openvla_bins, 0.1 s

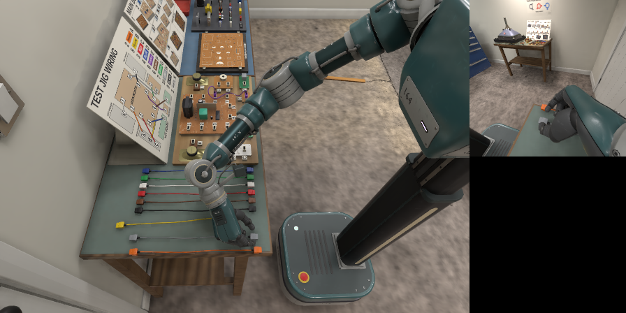R 45 209 754, 60 45 66, 2 82 -57, 13, tips 15 27 124, 15 67 126, 6 43 74, -10 40 66, -21 39 59. Base. Camera 1550, 1 -57 -82

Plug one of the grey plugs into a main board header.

128 129 129 128 128 128 33 128 128 128 128 128 128 128 128 128 128 128 128 128 128 128 128 128 128
